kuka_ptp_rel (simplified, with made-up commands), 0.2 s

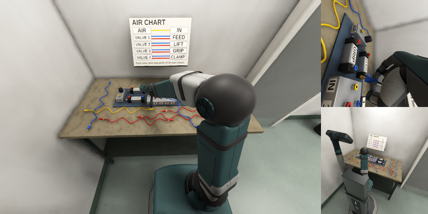R joints -26 14 116 -6 -41, 594 253 975, 56 -17 -81, 51 84 17, 1, tips 16 35 105, 19 57 108, 6 45 63. Torso joints 524. Base. Head 0 49. Camera 18 172 1473, 66 0 -75, -1 -100 0

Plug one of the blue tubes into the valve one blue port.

PTP_REL {A1 2.74, A2 3.78, A3 -3.60, A4 -1.25, A5 -11.19}
GRIP(0.0)
